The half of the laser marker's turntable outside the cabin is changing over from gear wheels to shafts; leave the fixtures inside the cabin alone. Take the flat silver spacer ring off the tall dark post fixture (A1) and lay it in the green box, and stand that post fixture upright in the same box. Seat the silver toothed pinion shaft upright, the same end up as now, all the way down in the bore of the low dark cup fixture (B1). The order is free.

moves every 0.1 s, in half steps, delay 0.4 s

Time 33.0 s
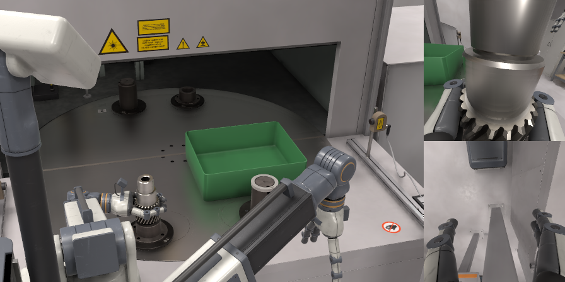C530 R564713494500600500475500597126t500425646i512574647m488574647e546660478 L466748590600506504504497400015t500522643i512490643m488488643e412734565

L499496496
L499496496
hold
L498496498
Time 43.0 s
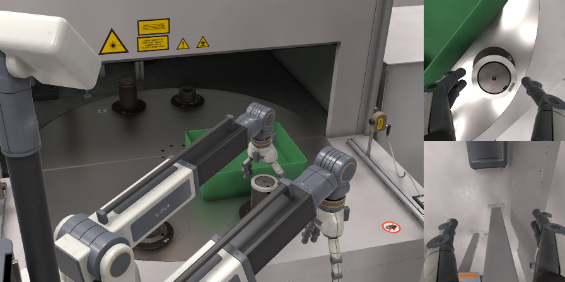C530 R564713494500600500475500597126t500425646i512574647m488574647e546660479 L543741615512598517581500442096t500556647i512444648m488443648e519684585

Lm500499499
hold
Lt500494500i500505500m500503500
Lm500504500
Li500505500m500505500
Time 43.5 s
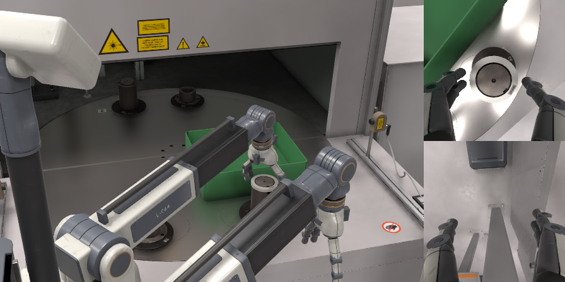C530 R564713494500600500475500597126t500425646i512574647m488574647e546660479 L543742615512598517581500442098t500558646i512443647m488442647e520685586

Li500505500m500504500
Li500505500m500505500
Lt500499500i500505500m500505500
Lt500498500i500505500m500505500
Lt500497500i500505500m500505500
Lt500496500i500505500m500505500
Lt500496500i500499500m500505500
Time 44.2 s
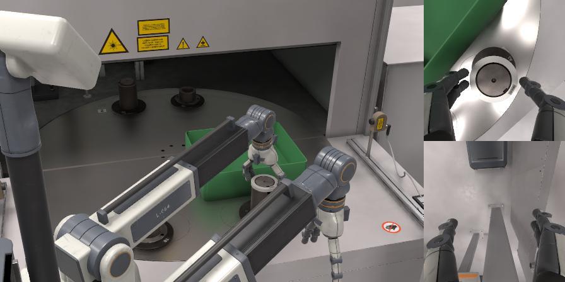C530 R564713494500600500475500597126t500425646i512574647m488574647e546660479 L543742615512598517581500442087t500553646i512450647m488448647e520685586

Lt500496500i500499500m500500499
Lt500498500i500503500m500502500
Lt500492500i500509500m500508500
Lt500486500i500514500m500513500
Lt500485499m500514499
Lt500483499i500514499m500515499
hold
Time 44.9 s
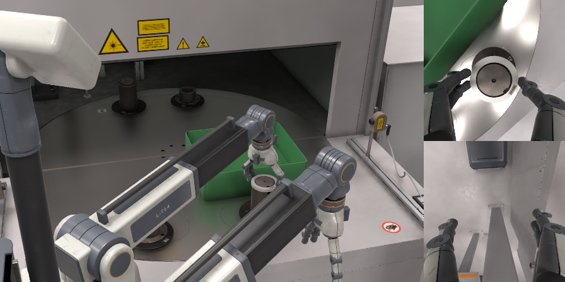C530 R564713494500600500475500597126t500425646i512574647m488574647e546660479 L543742615512598517581500442078t500549646i512454647m488454646e520685586

Lm500514499
L498496498
L498494498
L498490498
L498482498
L499476496
L498476498
L498476500
L498474500
L498474498
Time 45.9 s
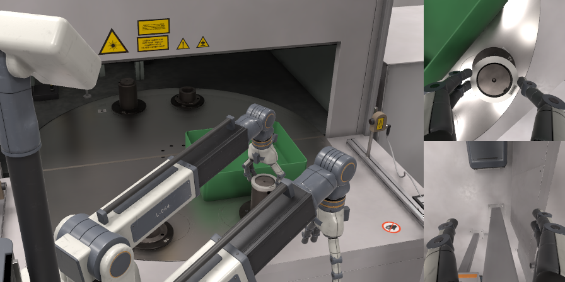C530 R564713494500600500475500597126t500425646i512574647m488574647e546660479 L543741615512598517581500442076t500548646i512455647m488455646e520684586

L498482498
L498490498
hold
hold
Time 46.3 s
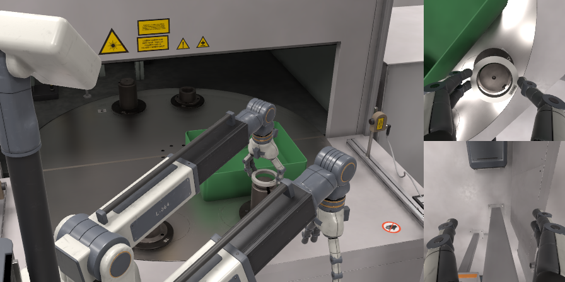C530 R564713494500600500475500597126t500425646i512574647m488574647e546660479 L543737615512598517581500442076t500548646i512455647m488455646e520680586

L494496507500496500500
L489496516500490500500
L481496525500484500500
L476498530500482498500
L470500539500478498500
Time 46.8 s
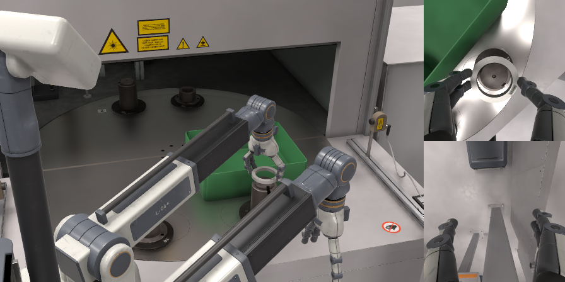C530 R564713494500600500475500597126t500425646i512574647m488574647e546660479 L543735615512598517581500442076t500548646i512455647m488455646e520679586

L464500546502474500500
L461498551502470500500
L460496555500468500500
L461496553500468500500
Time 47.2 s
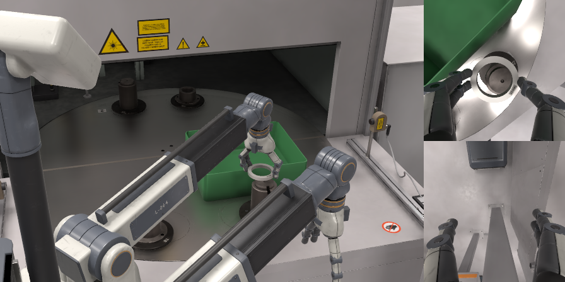C530 R564713494500600500475500597126t500425646i512574647m488574647e546660479 L540735621510598518587500450076t500548646i512455647m488455646e518679590

L461496551500468500500
L459496551502470500500
L457496552502470500500
L459504551500470500500
